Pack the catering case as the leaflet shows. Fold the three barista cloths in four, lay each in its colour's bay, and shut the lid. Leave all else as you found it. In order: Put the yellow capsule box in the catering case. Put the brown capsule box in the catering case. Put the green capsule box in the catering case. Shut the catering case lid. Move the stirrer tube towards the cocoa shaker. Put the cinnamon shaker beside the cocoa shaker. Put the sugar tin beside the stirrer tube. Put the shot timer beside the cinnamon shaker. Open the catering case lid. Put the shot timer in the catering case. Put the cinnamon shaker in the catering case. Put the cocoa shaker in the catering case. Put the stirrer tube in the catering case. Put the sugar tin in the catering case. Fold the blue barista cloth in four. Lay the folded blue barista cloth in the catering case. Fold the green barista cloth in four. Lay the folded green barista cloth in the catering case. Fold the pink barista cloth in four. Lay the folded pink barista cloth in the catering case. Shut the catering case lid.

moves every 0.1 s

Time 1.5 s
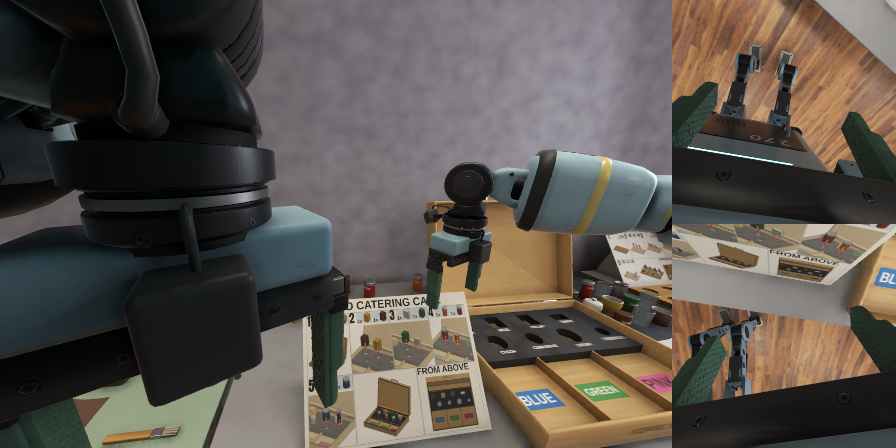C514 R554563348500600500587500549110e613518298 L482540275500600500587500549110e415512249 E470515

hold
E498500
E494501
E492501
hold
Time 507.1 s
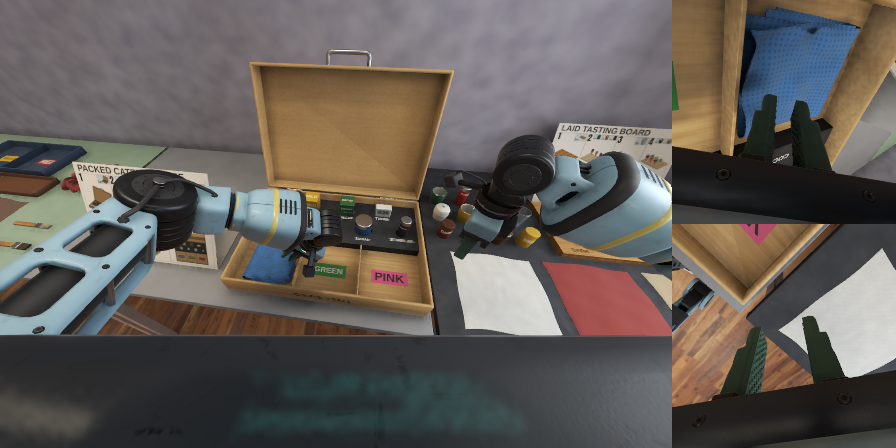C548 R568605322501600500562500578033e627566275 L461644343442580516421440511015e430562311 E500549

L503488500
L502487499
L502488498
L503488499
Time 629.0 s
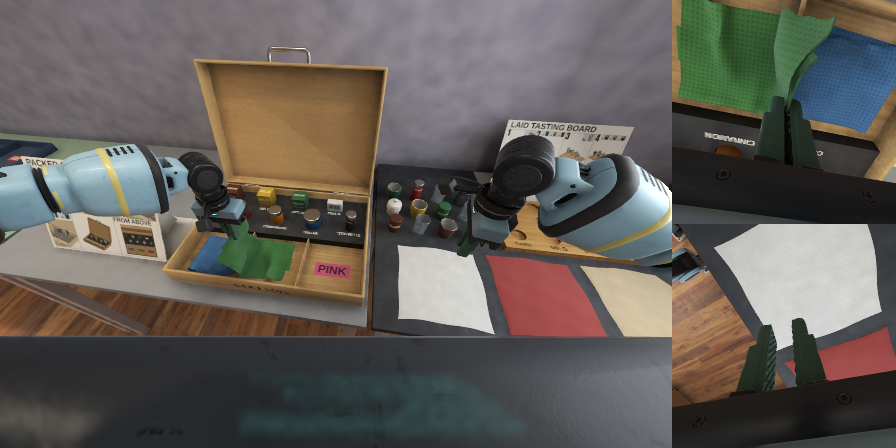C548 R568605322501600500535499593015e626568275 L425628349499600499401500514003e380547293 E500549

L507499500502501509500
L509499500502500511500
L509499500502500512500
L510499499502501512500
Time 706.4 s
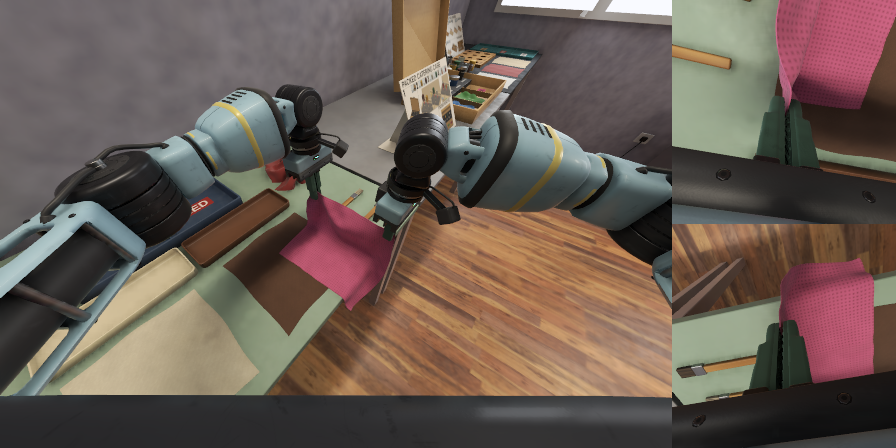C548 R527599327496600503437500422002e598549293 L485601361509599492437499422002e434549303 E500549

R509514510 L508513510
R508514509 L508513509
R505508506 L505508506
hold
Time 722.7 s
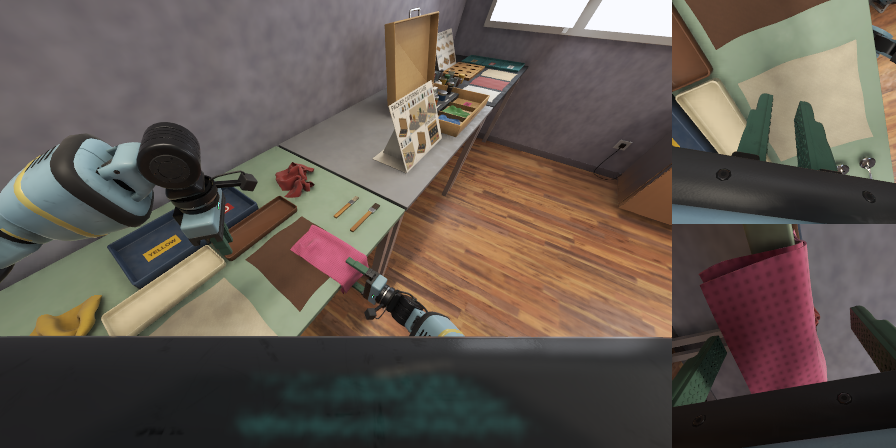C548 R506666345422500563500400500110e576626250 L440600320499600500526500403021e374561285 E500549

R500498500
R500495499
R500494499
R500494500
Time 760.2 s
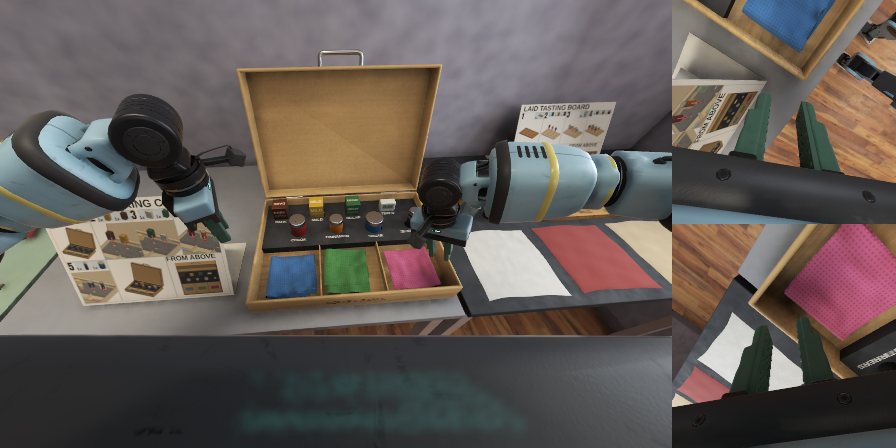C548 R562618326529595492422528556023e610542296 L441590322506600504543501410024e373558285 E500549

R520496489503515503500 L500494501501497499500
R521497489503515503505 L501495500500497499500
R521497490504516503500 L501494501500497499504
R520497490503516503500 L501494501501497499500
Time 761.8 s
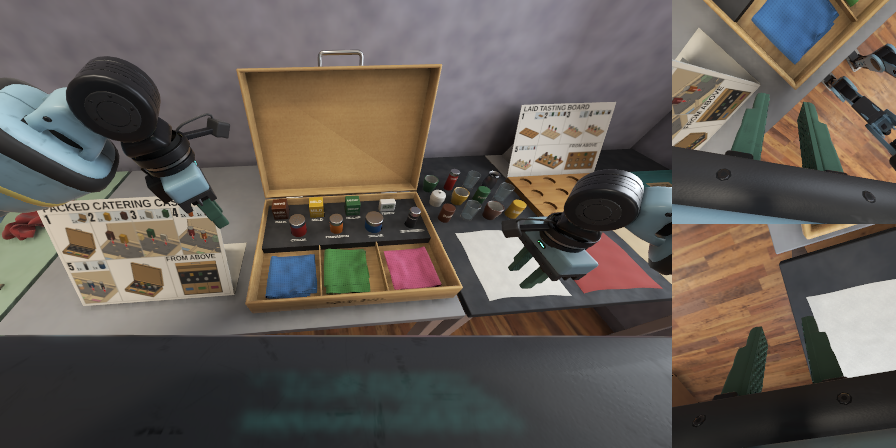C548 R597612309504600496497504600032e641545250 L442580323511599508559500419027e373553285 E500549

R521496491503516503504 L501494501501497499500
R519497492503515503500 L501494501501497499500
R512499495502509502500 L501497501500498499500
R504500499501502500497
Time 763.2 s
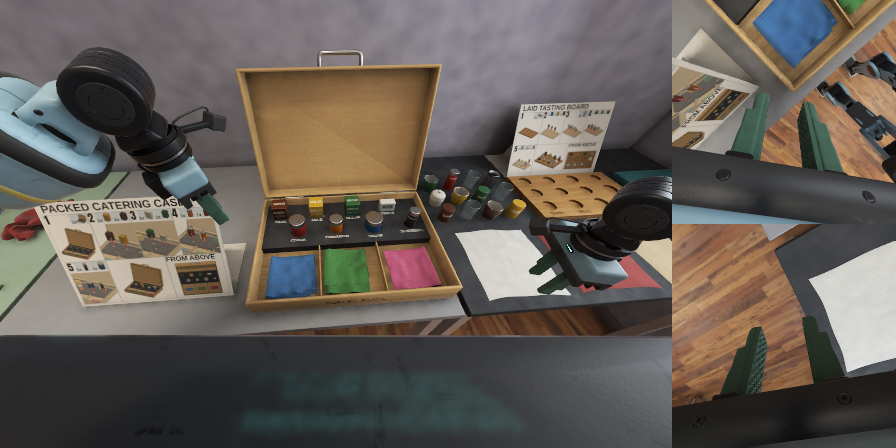C548 R604611305500600500517500599033e643547239 L443578324512599509562500422027e372552285 E500549

B502512485
B502516480
L498500500 B502519477
B502522473
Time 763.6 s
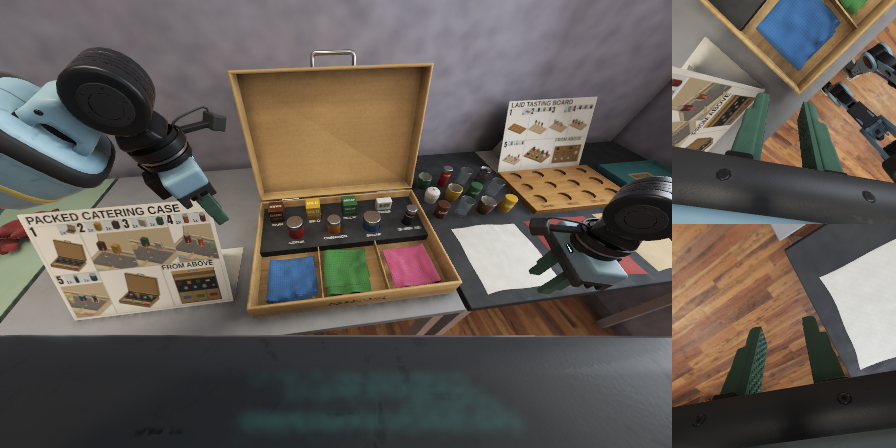C548 R604611305500600500517500599033e642547237 L443578324512599509562500422027e372552287 E500549

B503525468
B504528464
B504530461
B504532459
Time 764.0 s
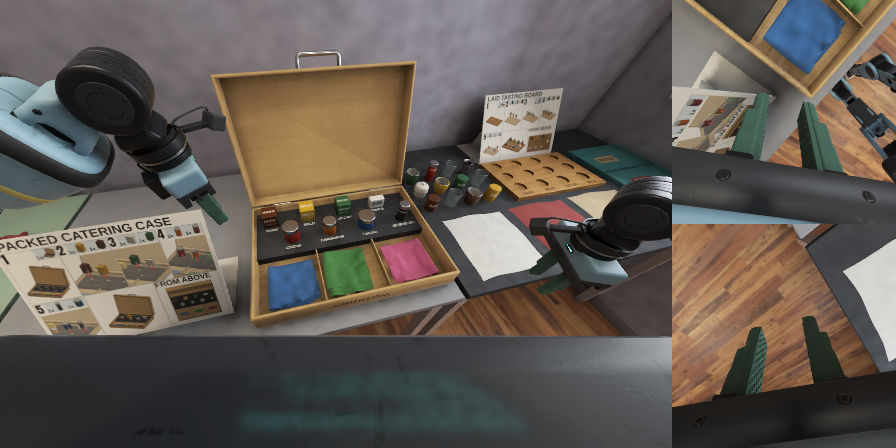C548 R604611305500600501517499599033e643547239 L443578323512599509562500422027e373552285 E500549

B504534457
B505536455
B505537453
B505538452
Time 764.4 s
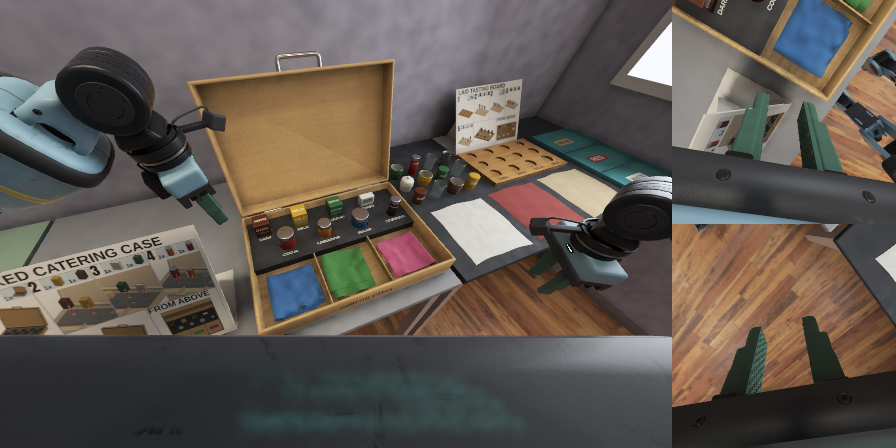C548 R604610305500600501517499599033e643547239 L443578324512599509562500422027e373552286 E500549

B505538452
B506537453
B506537453
B505536455
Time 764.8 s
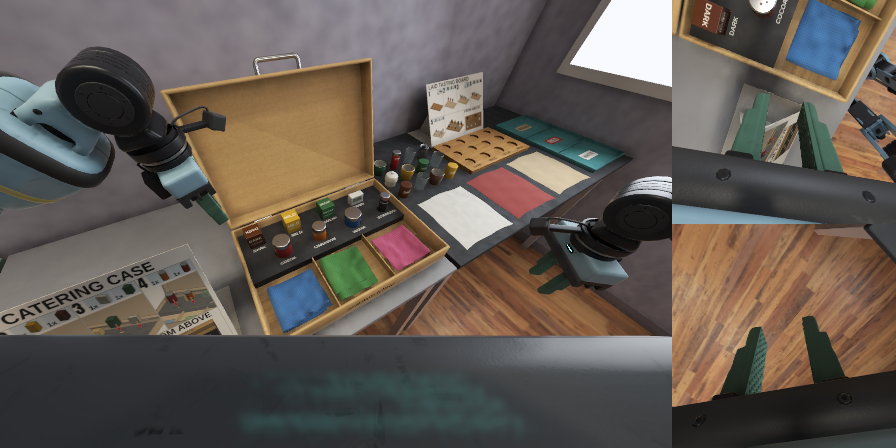C548 R604610305500600501517499599033e643547239 L443578324512599509562500422027e373552286 E500549

B504534457
B504533458
B504531461
B504528464
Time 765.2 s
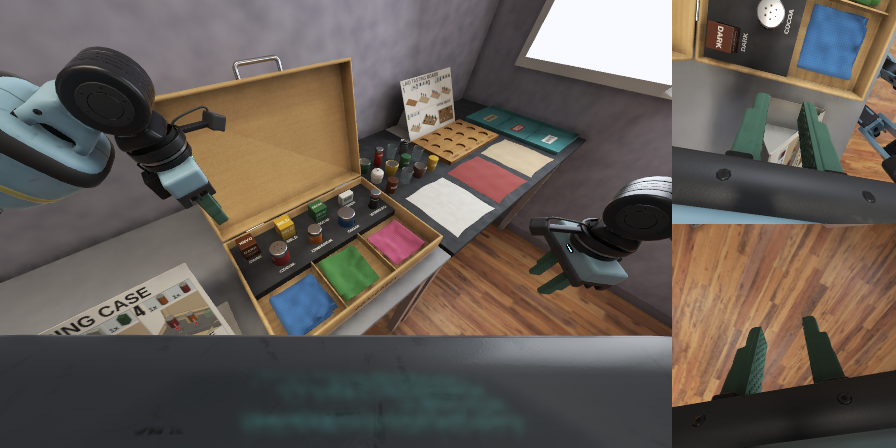C548 R604610305500600501517499599033e643547239 L443578324512599509562500422027e373552286 E500549

B503525468
B503522472
B502519475
B502516480
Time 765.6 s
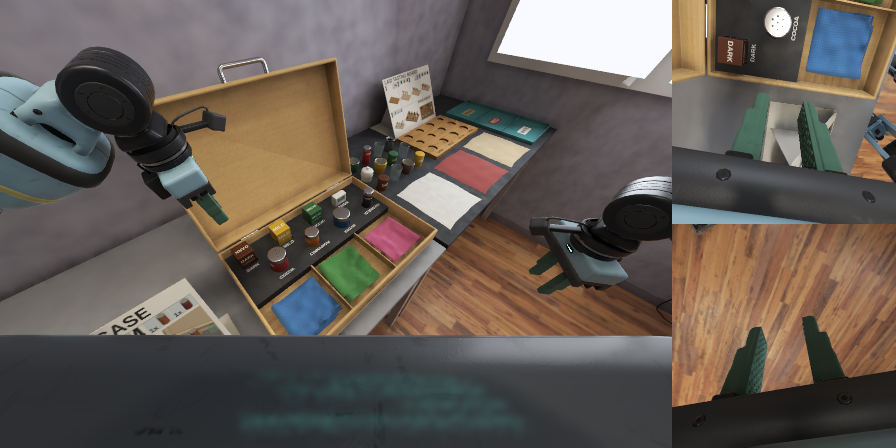C548 R604610305500600501517499599033e643547239 L443578324512599509562500422027e373552285 E500549

B501512485
B501508490
B500504494
hold
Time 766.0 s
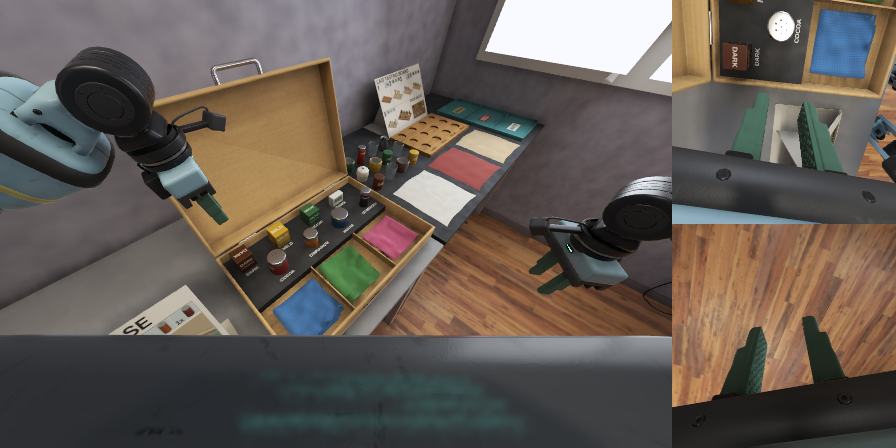C548 R604610305500600501517499599033e643547239 L443578324512599509562500422027e373552285 E500549

hold
hold
hold
hold
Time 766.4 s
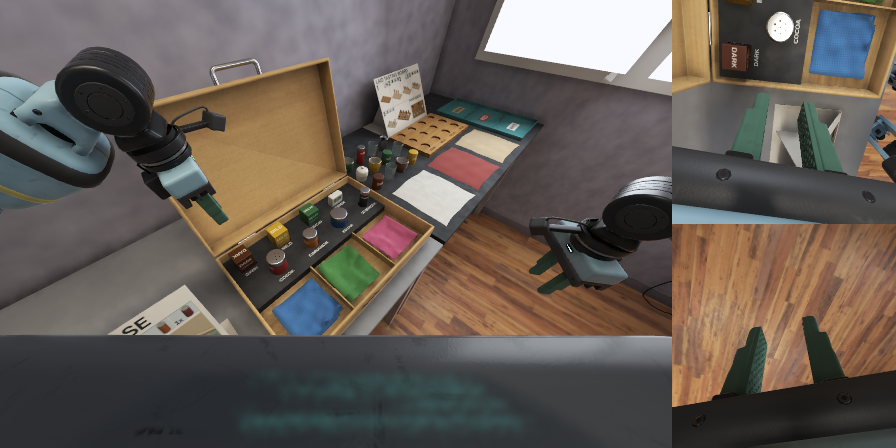C548 R604610305500600500517500599033e643547239 L443578323512599509562500422027e373552285 E500549

L501487515504500500500
L503475529507500500500e509484510
L504470534508500500500e509477510
L504469534509500499500e510480510
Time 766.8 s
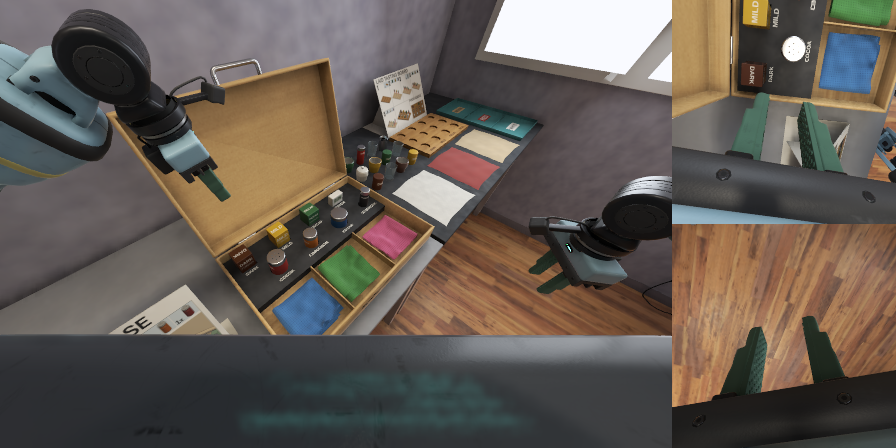C548 R604610306500600501517499599033e643547239 L444569334512598518562506422027e376546289 E500549

L503471534509500499500e512486511
L504470534509500500500
L505470534509499500500
L505471534510499500500
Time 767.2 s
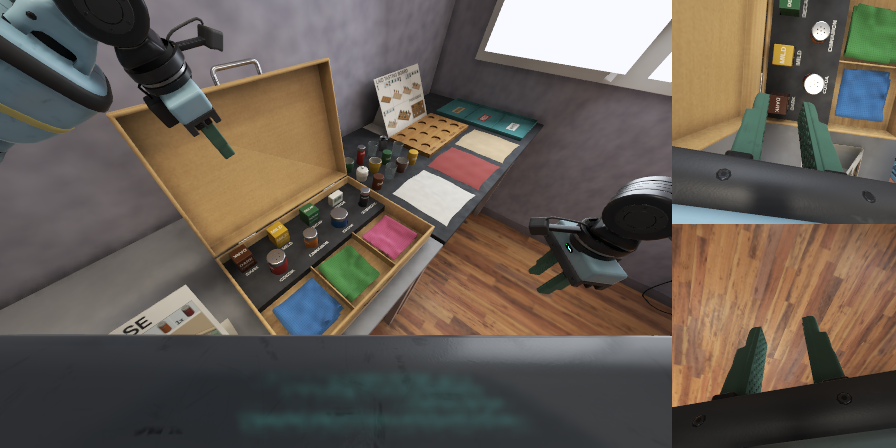C548 R604611305500600501517499599033e643547239 L446556349513595530562516423027e382540294 E500549

L505470534510500499500
L504469534509500499500
L503469535509500500500
L503470536509500500500
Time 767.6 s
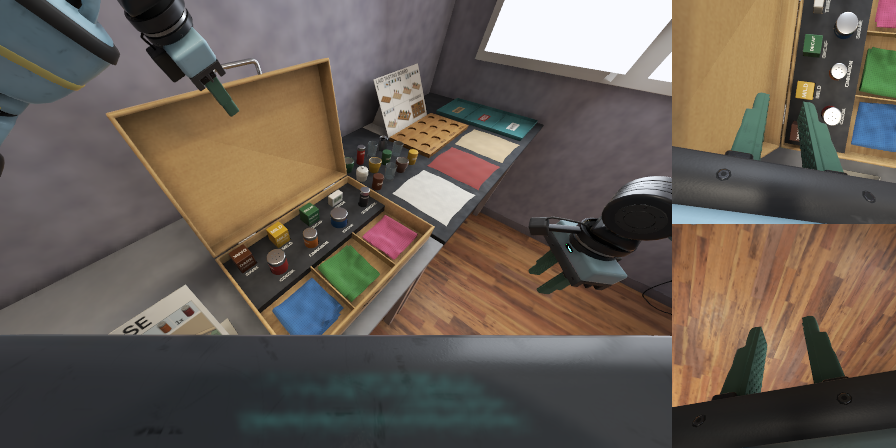C548 R604611305500600500517500599033e643547239 L448543364513590542563526426027e390534299 E500549

L500475536509500500500
L495480536509499499500
L488488538508499499500e509492503
L483493540507500500500e509495504
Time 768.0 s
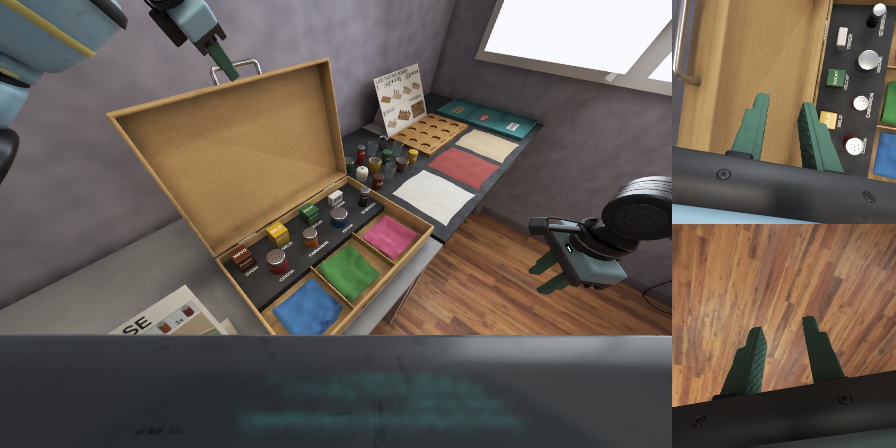C548 R604611305500600500517500599033e643547239 L446534380514584553563534430027e396530302 E500549

L482496540507500500500e512501507
L482499541507500500500e513502508
L482498541507500500500
L482500540506499500500
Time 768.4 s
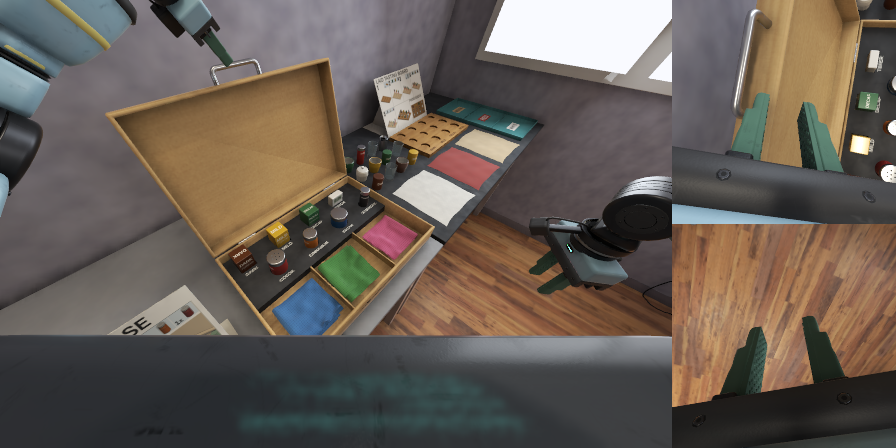C548 R604610305500600500517500599033e643547239 L438532398514578560563540433027e402529304 E500549

L487505538506499499500
L492510534505500500500
L496509521
hold
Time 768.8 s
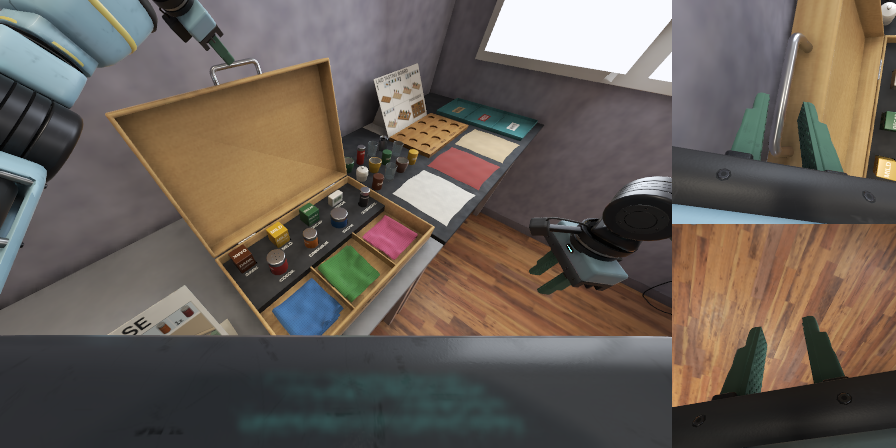C548 R604610305500600500517500599033e643547239 L434535411514575565563543436027e412528307 E500549

hold
L499500500
hold
hold
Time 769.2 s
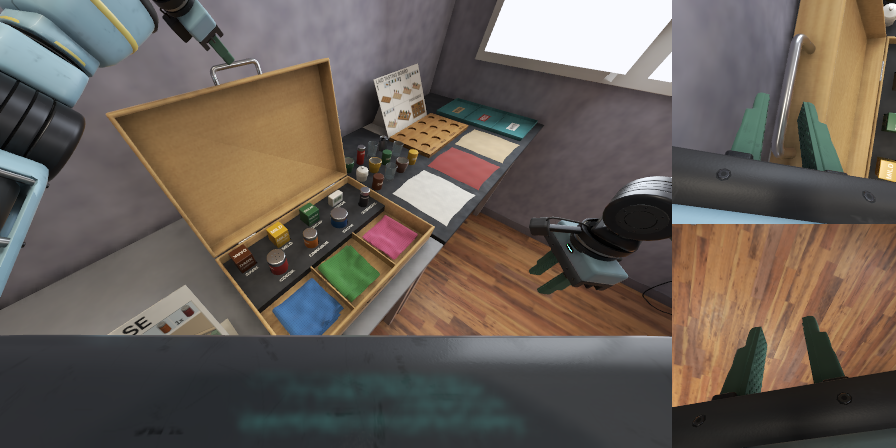C548 R604610305500600501517499599033e643547239 L434535411514575565563544436027e412528308 E500549

L502504504
L502508506
L503510507
L502510507
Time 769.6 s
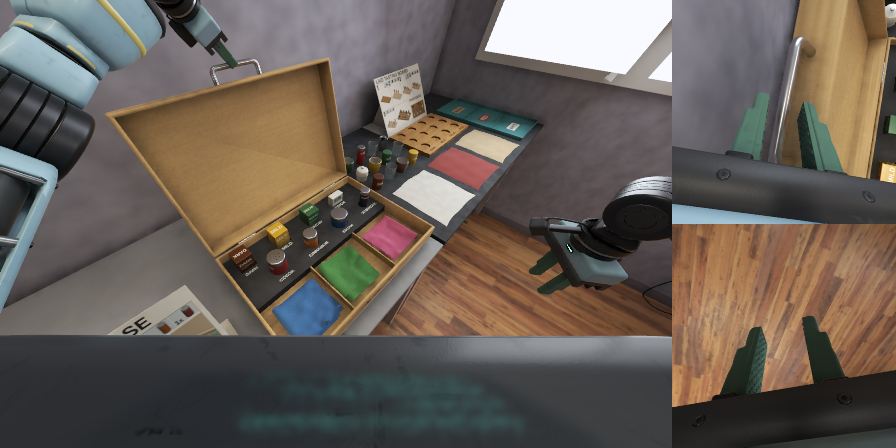C548 R604610305500600500517500599033e643547239 L434537413514575565563544436027e415528308 E500549

L502510507
L502510507
L501510507
L501509507500499499500
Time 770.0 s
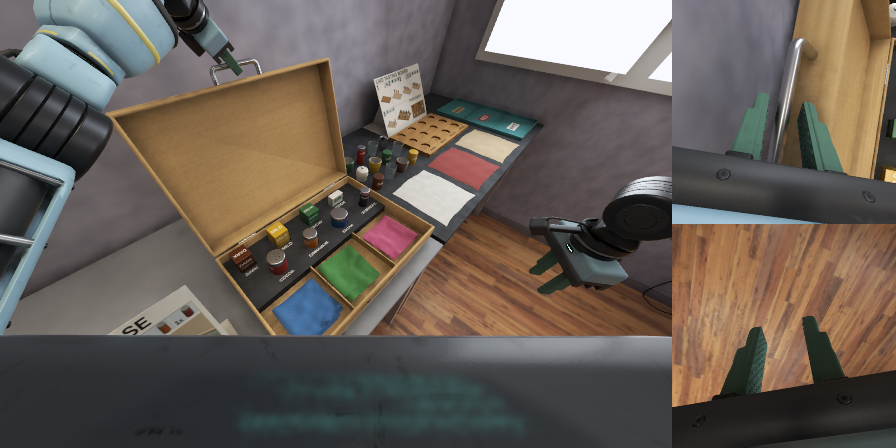C548 R604610305500600500517500599033e643547239 L435542416514575565563544436027e419529309 E500549

L501505505
L501501502500500500500
hold
hold
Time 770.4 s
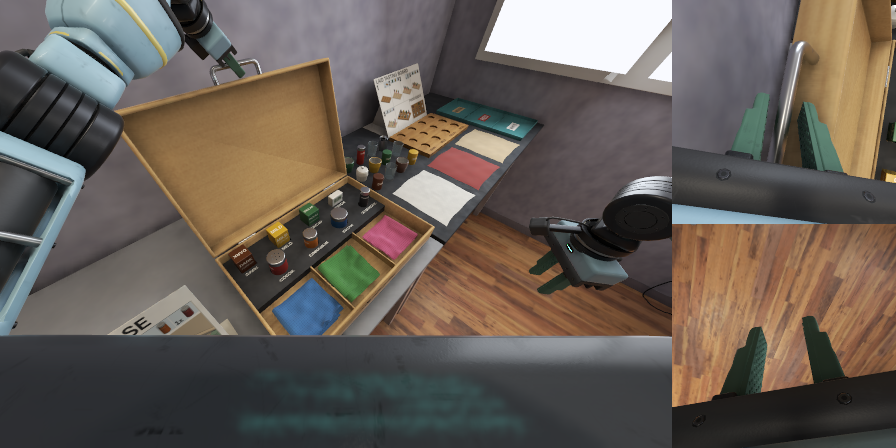C548 R604610305500600501517499599033e643547239 L436544418514575565564543436027e421528310 E500549

hold
hold
L499500500500500500473
hold
L500500500
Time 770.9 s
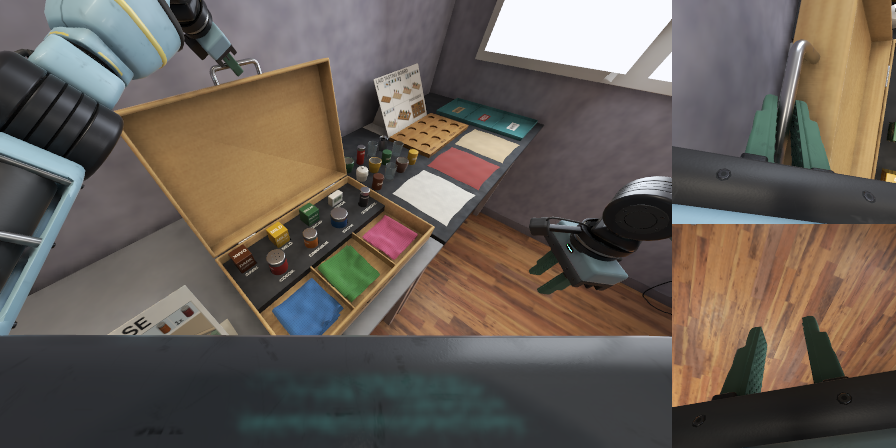C548 R604610305500600500517500599033e643547239 L435544418514575565564543436012e421529310 E500549

hold
hold
hold
L507495493500499500500
L515491486499499500500
